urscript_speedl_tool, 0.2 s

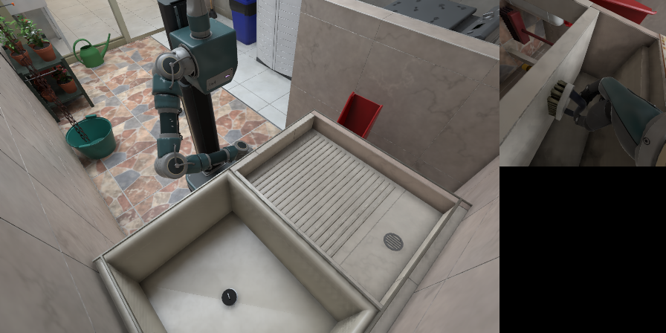R 121 919 635, 48 32 -82, 86 3 52, 23, tips 15 27 125, 24 64 126, 6 66 125, -10 40 66, -21 39 60. Camera 984, -1 79 61, 100 2 0

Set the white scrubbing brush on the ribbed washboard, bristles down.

speedl(in_tool([0.000, 0.000, 0.000, 0.00, 0.00, 0.00]), a=5)
rq_move(219)
set_thumb([0.000, 0.014, 0.000])
set_index([0.000, -0.017, 0.001])
set_middle([0.000, -0.014, 0.000])
set_ring([0.000, 0.000, 0.000])
set_little([0.000, 0.000, 0.000])
